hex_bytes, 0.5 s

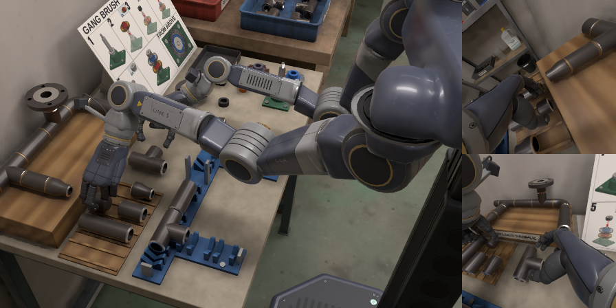R -175 820 901, -24 72 -65, -94 0 35, 54, tips 15 12 125, 24 81 125, 6 81 126, -10 40 67, -21 39 59. L -280 830 725, -13 99 4, 32 1 95, 48, tips 15 -15 124, 24 -79 126, 6 -79 126, -10 -40 66, -22 -39 59. Base. Camera 880, 2 69 72, 100 -2 0

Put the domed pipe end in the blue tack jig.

8008008008008008006FE8008008008008008008008008008008008008008008007DA80D8C67E58157DE806800800800800800800800800800800800800800800800800800800
